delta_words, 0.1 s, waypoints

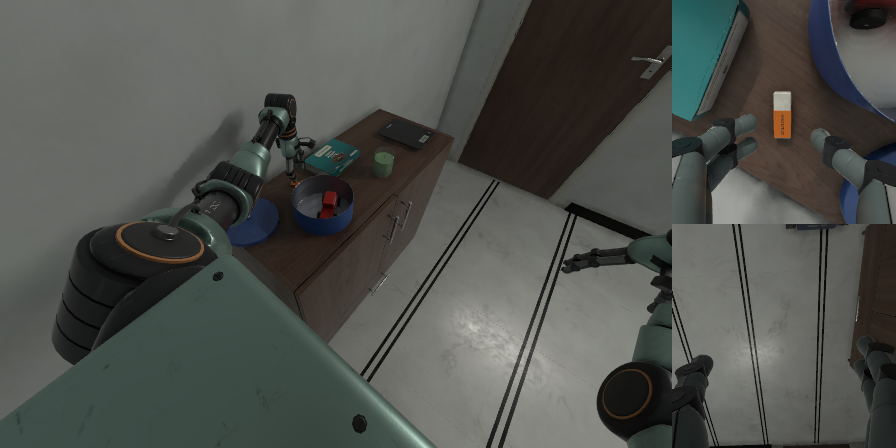R 572 484 227, 0 100 0, -76 0 65, 126, tips 0 -75 146, 12 74 147, -12 74 147. L -140 568 696, 6 100 4, -15 5 -99, 48, tips 0 33 146, 12 -32 147, -12 -32 147. Camera 638, 0 78 63, 100 0 0

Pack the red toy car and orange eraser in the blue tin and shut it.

R down 1 tipaway 0 L down 1 tipaway 0 close 2t500498500i500502500m500502500
